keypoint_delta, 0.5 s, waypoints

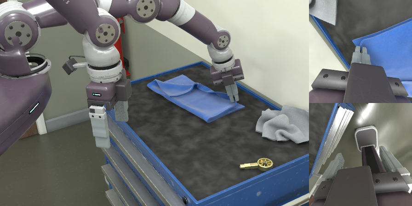R -120 483 754, 0 100 0, -30 0 -95, 94. L 216 669 1196, 27 96 10, -96 26 10, 4. Camera 708, -3 49 87, 100 6 0

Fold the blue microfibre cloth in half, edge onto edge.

R500500500499500500499500500 L509510497477507502525493497
